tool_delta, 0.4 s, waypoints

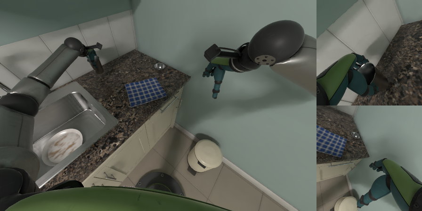R 200 295 324, 0 100 0, -2 0 100, 96, tips 15 -12 123, 21 106 124, 4 106 125, -13 107 122, -28 104 102. L -415 415 673, -7 97 22, 26 23 -94, 62, tips 15 -8 125, 21 -85 125, 4 -86 125, -13 -81 122, -27 -83 109. Camera 533, 0 80 60, 100 0 0

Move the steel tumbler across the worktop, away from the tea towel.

R500500500 L450514525499499493485t500476497i499510499m500509499r500502499
